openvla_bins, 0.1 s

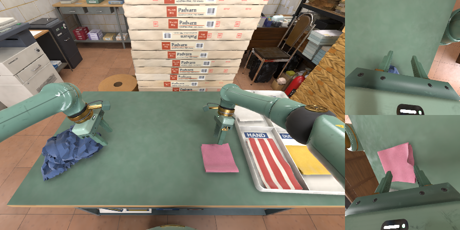R 213 109 658, -14 93 34, 0 -34 94, 58. L -258 82 548, 26 65 72, 0 74 -67, 50. Base. Head 0 48. Camera 1454, 0 -67 -74

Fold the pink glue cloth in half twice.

127 128 122 137 129 127 124 128 128 128 128 128 128 117 128 128 128 128 128
